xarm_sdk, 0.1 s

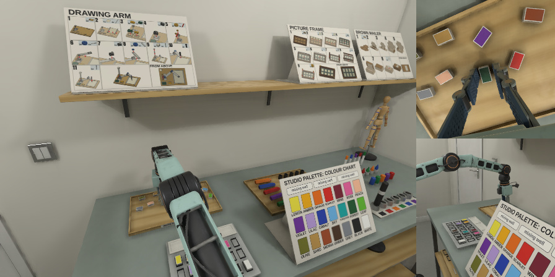R 756 66 32, 12 -2 -99, -10 -100 1, 29. Base. Camera 8 105 667, 87 -30 -39, -33 -95 0
arm.set_servo_cartesian([756.2, 66.2, 32.0, 179.7, -7.2, -5.5])
arm.set_gripper_position(179)
base.move(0.0, 0.0, 0.0)

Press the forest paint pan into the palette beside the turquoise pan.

arm.set_servo_cartesian([754.4, 66.9, 33.0, 179.7, -7.1, -5.5])
arm.set_gripper_position(74)
